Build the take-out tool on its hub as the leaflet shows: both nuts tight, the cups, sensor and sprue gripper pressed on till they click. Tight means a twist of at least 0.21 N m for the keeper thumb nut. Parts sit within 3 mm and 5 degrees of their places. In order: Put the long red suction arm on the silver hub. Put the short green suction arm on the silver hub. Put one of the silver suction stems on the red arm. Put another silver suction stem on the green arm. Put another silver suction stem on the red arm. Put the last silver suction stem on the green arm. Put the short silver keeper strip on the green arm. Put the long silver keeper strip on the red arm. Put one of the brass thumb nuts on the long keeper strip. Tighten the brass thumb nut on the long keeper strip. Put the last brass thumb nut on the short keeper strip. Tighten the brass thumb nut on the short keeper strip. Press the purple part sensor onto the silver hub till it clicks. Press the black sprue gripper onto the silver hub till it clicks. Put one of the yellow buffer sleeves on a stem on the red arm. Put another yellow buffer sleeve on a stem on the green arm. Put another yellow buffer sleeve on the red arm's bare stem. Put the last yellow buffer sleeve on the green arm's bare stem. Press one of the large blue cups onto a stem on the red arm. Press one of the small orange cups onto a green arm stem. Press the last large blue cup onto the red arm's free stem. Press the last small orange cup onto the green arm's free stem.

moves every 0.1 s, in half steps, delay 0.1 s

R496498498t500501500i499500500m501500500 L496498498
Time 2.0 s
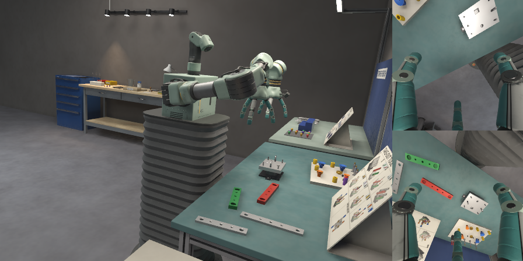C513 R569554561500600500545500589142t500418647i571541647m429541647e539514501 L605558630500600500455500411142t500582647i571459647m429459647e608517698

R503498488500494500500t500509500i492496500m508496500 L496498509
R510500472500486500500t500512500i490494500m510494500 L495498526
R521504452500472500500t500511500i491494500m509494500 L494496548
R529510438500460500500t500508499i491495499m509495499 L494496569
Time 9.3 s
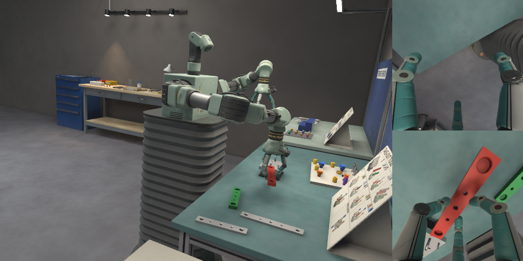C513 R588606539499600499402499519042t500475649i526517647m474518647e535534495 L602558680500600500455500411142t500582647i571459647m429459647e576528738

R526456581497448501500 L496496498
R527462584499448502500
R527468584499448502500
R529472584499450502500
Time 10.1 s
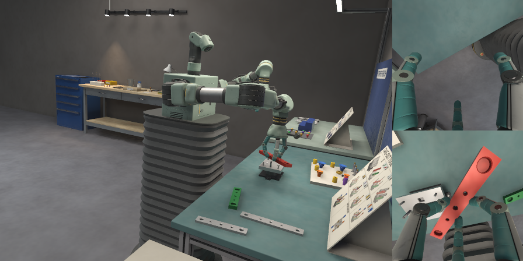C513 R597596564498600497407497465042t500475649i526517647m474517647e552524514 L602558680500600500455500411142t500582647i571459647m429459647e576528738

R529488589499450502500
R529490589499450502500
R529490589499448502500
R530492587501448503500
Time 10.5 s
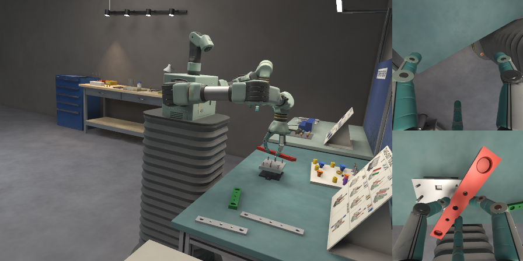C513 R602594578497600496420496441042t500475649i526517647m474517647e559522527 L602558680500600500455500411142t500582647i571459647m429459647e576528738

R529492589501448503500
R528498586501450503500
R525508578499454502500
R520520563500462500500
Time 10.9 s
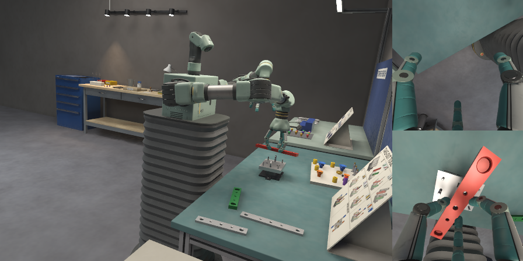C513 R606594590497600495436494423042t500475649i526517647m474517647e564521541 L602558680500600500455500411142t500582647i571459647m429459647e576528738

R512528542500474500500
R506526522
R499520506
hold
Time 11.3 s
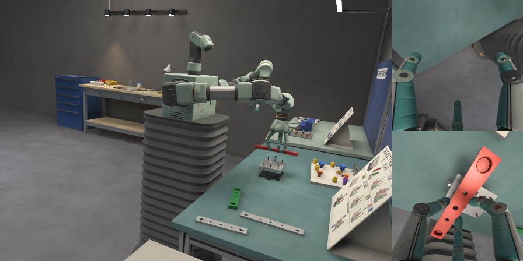C513 R610598600497600494453494412042t500475649i526517647m474517647e566524550 L602558680500600500455500411142t500582647i571459647m429459647e576527738

R496504498
hold
hold
hold
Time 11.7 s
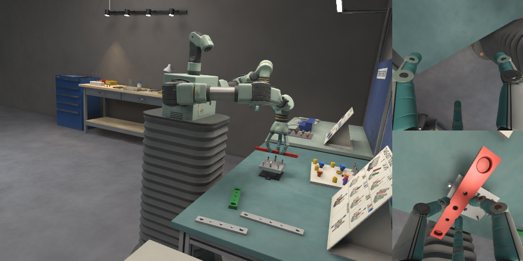C513 R610599600497600495454494411042t500475649i526517647m474517647e567525551 L602558680500600500455500411142t500582647i571459647m429459647e576527738

hold
R497498497505500498500
R496502494509500495500
R496506494511500494500
R496508494514500493500
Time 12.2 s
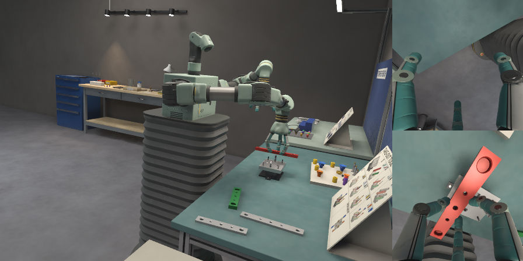C513 R610600600498600496454496411042t500475649i526517647m474517647e566526549 L602558680500600500455500411142t500582647i571459647m429459647e576527738

R495510496514500493500
R495510496514500493500
R496510498
R496510498
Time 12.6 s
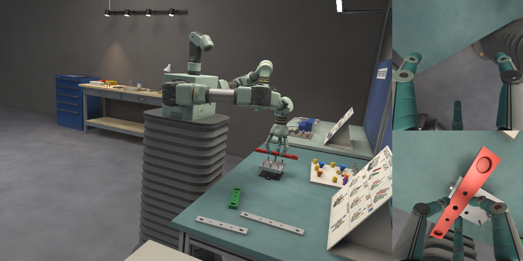C513 R610602599501600503454503411042t500475649i526517647m474517647e565529544 L602558680500600500455500411142t500582647i571459647m429459647e576527738

R496512498503500499500
R496512498
R498510499
R498510499
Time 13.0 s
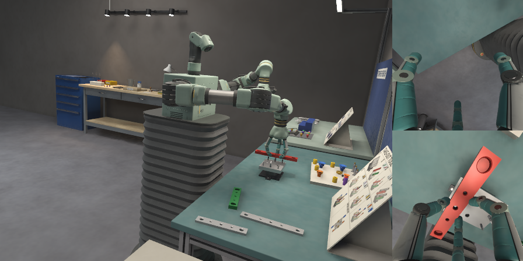C513 R610604599502600506454506411042t500475649i526517647m474517647e565531542 L602558680500600500455500411142t500582647i571459647m429459647e576528738

R496510498
R496510500
R496510498
R496510498
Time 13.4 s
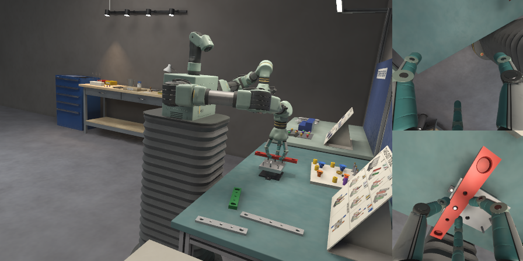C513 R610606599503600506454506411042t500475649i526517646m474517647e565532542 L602558680500600500455500411142t500582647i571459647m429459647e576528738

R496512498
R496510498
R496510498
R496510498
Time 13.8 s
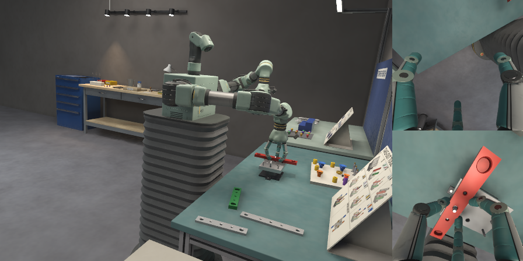C513 R610609599502600506454506411042t500475649i526517646m474517647e565534542 L602558680500600500455500411142t500582647i571459647m429459647e576528738

hold
hold
hold
hold
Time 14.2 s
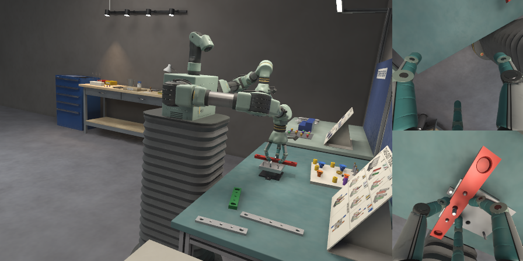C513 R610610599503600506454506411042t500475649i526517646m475517647e565535542 L602558680500600500455500411142t500582647i571459647m429459647e576528738

Rt500516494i500498500m499498500
Rt500506498i500499500m500499500
Rt500499500i501500500m499500500
R496492498t500497500i502500500m498500500
R496476498t500497500i503500500m497500500
R493458495500504500500t500496499i504501500m496501500
R484440482500512500500t500485498i511504500m490504500e492470474
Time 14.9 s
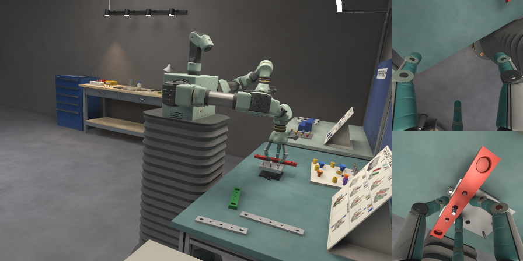C513 R610610599503600506454506411046t500472650i527519647m473519647e565535542 L602558680500600500455500411142t500582647i571459647m429459647e576527738

R468432462500524500500t500484498i512505500m488505500
R448438434501534503500t500489498i508503500m492503500
R433448409501542503500t500497499i502500500m498500500
R418466392501546503500t500501499i498498500m502498500
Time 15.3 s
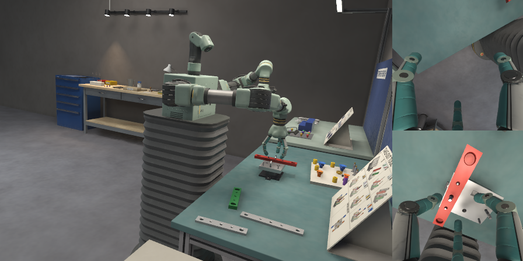C513 R607601595503600505446506416072t500457647i538523647m462523647e563529536 L602558680500600500455500411142t500582647i571459647m429459647e576528738

R413478385501548503500
R410488382498550504500
R408494381498550504500
R408498381498550504500
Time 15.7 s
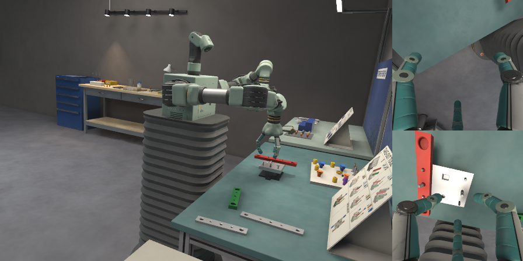C513 R595596578503600505427506432069t500458647i537521647m464521647e554526517 L602558680500600500455500411142t500582647i571459647m429459647e576528738

R408498381498550504500
R408498381500550504500
R406498380498550504500
R406498380498550504500
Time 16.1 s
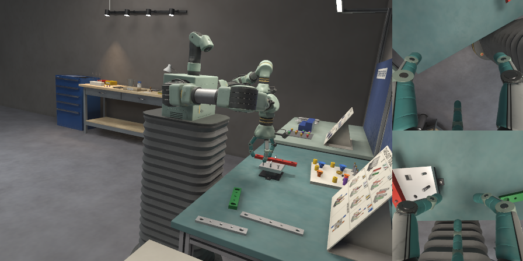C513 R581596560503600504411505454068t500458647i537521647m464521647e540527500 L602558680500600500455500411142t500582647i571459647m429459647e576528738

R408500381498550504500
R408502381498550504500
R408506381498548504500
R409514384498548504500
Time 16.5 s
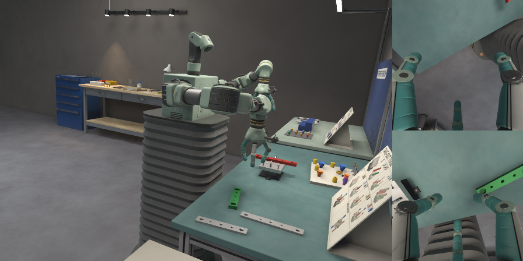C513 R567597541502600503402503480068t500458647i537521647m464521647e522527486 L602558680500600500455500411142t500582647i571459647m429459647e576528738

R413522385498548504500
R417540394498548504500
R427554407498544504500
R445566430497538503500
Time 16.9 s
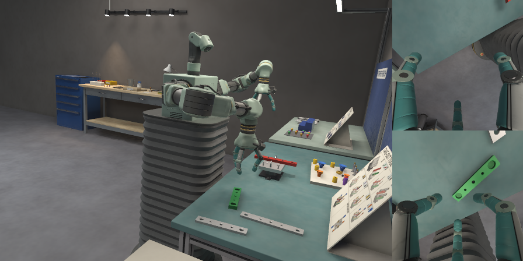C513 R554600523501600502400501505068t500458647i537521647m464521647e501530477 L602558680500600500455500411142t500582647i571459647m429459647e576528738

R463568455497530503500
R480560476
R491546490
R495528496
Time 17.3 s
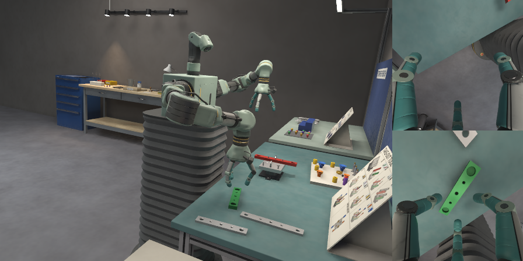C513 R547610514500600501403500523068t500458646i537521647m464521647e491536475 L602558680500600500455500411142t500582647i571459647m429459647e576528738

hold
R497504501
R497500501
hold
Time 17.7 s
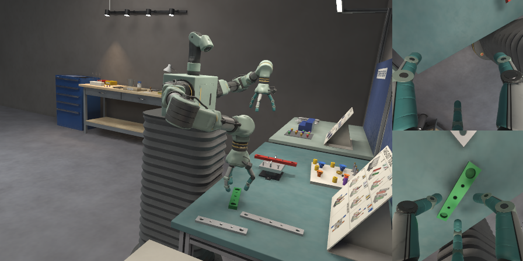C513 R547614514500600500403500524068t500458647i537521647m464521647e491538475 L602558680500600500455500411142t500582647i571459647m429459647e576528738

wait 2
R499512502
R499526502
R499542502
R498550499
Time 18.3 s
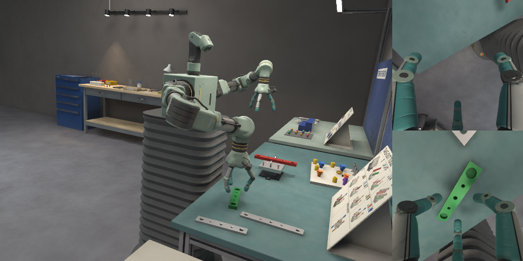C513 R547615514500600500403500524068t500458646i537521647m464521647e491539475 L602558680500600500455500411142t500582647i571459647m429459647e576528738

R498548499
R498538499
R497522501
R497510501
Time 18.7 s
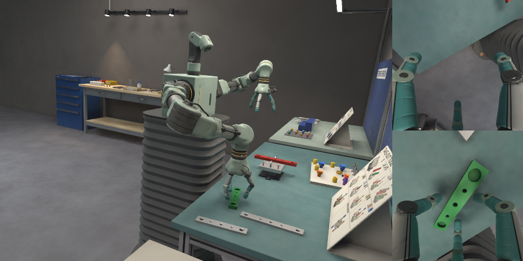C513 R547623514499600500403499524068t500458646i537521647m464521647e492543475 L602558680500600500455500411142t500582647i571459647m429459647e576528738

hold
hold
hold
Rt500512502i490494500m510494500
Rt500510503
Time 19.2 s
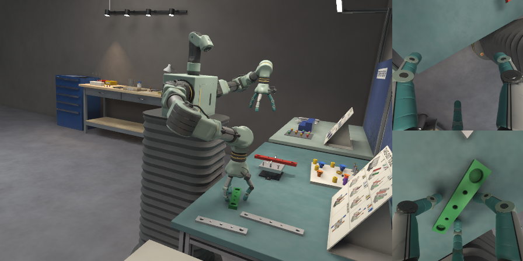C513 R547624514500600500403500524068t500458646i537521647m464521647e492544476 L602558680500600500455500411142t500582647i571459647m429459647e576528738

Rt500515500
Rt500518496i494497499
Rt500519495i494497499
Rt500518495i494496499m502497499
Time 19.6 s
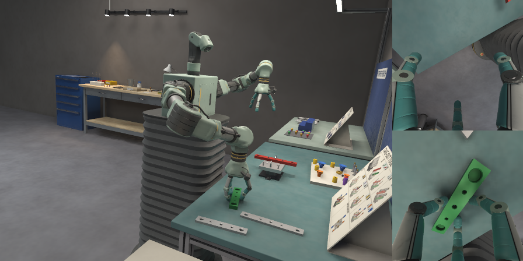C513 R547624514500600500403500524046t500470648i528516647m473516647e492544476 L602558680500600500455500411142t500582647i571459647m429459647e576528738

Rt500518495i494492498m503494498
Rt500518495i494487497m504489497
Rt500518494i494483496m505485496
Ri492483495m507483495
